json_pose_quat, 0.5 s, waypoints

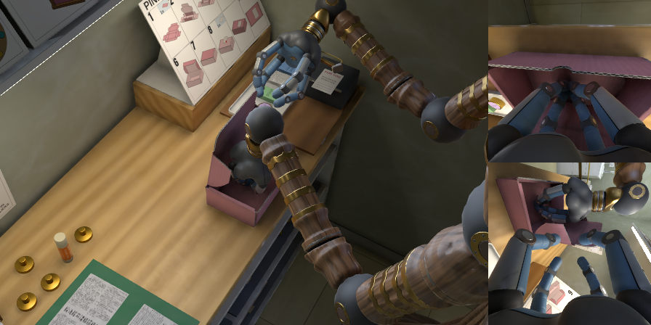R 649 -212 998, 8 93 -37, 65 23 73, 56, tips 0 -38 179, 38 0 179, 0 38 179, -38 0 179. L 600 -71 823, 16 -18 -97, -71 67 -24, 0, tips 0 7 179, 9 -2 181, 0 -11 180, -9 -2 180. Base. Camera 171 737 1983, 32 -56 -77, -85 -53 4
{"right": {"position": [0.649, -0.212, 0.998], "rotation": [0.164, -0.306, -0.768, -0.539], "gripper": 0.056, "thumb": [0.000, -0.038, 0.179], "index": [0.038, 0.000, 0.179], "middle": [0.000, 0.038, 0.179], "ring": [-0.038, 0.000, 0.179]}, "left": {"position": [0.600, -0.071, 0.823], "rotation": [0.037, -0.392, 0.912, -0.113], "gripper": 0.000, "thumb": [0.000, 0.007, 0.179], "index": [0.009, -0.002, 0.181], "middle": [0.000, -0.011, 0.180], "ring": [-0.009, -0.002, 0.180]}, "base": [0.000, 0.000, 0.000]}

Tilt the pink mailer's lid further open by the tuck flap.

{"right": {"position": [0.649, -0.206, 1.030], "rotation": [0.060, -0.331, -0.834, -0.438], "index": [0.038, 0.000, 0.178], "middle": [0.000, 0.037, 0.179]}, "left": {"position": [0.599, -0.071, 0.814], "rotation": [0.086, -0.388, 0.903, -0.167], "thumb": [0.000, -0.017, 0.163], "index": [-0.028, 0.000, 0.153], "middle": [0.000, 0.023, 0.154], "ring": [0.027, 0.000, 0.153]}}
